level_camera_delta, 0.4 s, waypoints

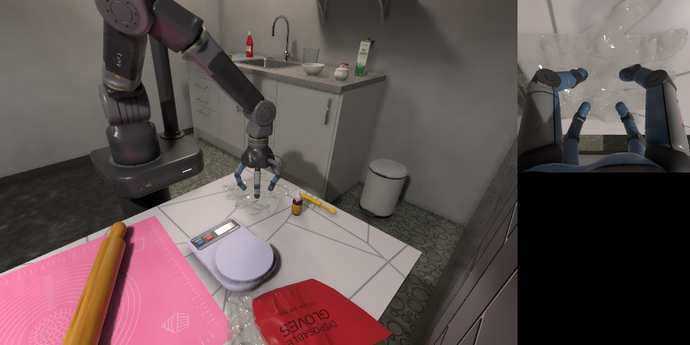R 6 466 705, 0 100 0, -100 0 1, 68, tips 0 -43 147, 42 0 147, -1 42 147, -43 -1 147. Camera 482, 1 51 86, 100 -2 0

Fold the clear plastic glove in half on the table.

R496498498500500500502t500501500i501500500m501502500r501500499
